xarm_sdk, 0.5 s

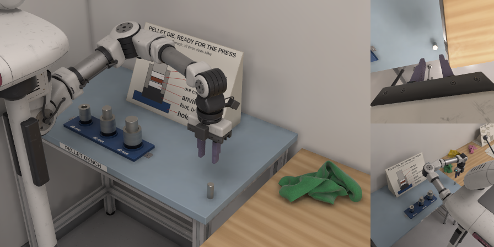R 510 -386 144, 1 1 -100, 1 -100 -1, 35. Base. Camera -449 -1058 992, 66 52 -54, 62 -79 0
arm.set_servo_cartesian([510.3, -385.7, 143.7, -179.6, -0.4, 0.3])
arm.set_gripper_position(268)
base.move(0.0, 0.0, 0.0)

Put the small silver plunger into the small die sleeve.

arm.set_servo_cartesian([510.2, -402.7, 75.1, -180.0, -0.7, 0.3])
